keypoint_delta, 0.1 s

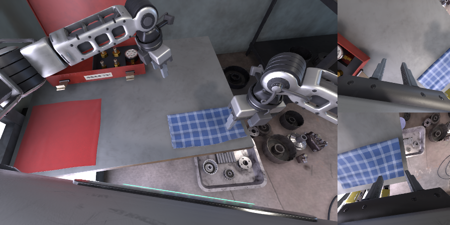R 213 439 215, 0 100 0, 99 0 14, 59. L -28 413 408, 16 98 13, 63 0 -78, 41. Base. Head 8 60. Camera 496, 0 87 50, 100 0 0

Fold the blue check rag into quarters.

R508503519517500502483500498 L500500500 B500500500
